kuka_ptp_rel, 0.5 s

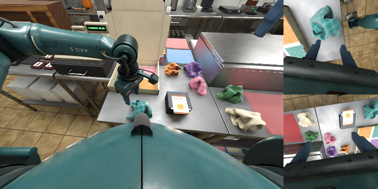R joints -6 129 33 101 -46 102 -150, 349 -331 417, 0 0 -100, 0 100 0, 110. L joints 101 25 -97 117 -83 83 -31, 351 42 161, 0 0 -100, -85 53 0, 55. Torso joints 434. Base. Head 0 52. Camera 104 0 495, 62 0 -79, 0 -100 0

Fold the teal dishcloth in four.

L: PTP_REL {A1 -5.78, A2 3.56, A3 -6.63, A4 6.20, A5 -10.13, A6 -5.16, A7 22.69}
